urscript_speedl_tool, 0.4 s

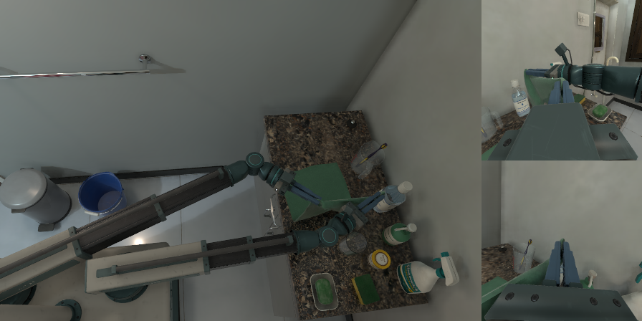R 531 929 339, 82 -3 57, 55 -17 -82, 4. L 317 927 323, 85 -4 -53, -53 0 -85, 4. Camera 2075, 7 90 44, 100 -7 0

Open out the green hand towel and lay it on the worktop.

speedl(in_tool([-0.043, -0.009, -0.003, 0.00, -0.01, 0.00]), a=5) # right
rq_move(255) # right
speedl(in_tool([-0.044, 0.000, -0.003, 0.00, 0.00, 0.00]), a=5) # left
rq_move(255) # left
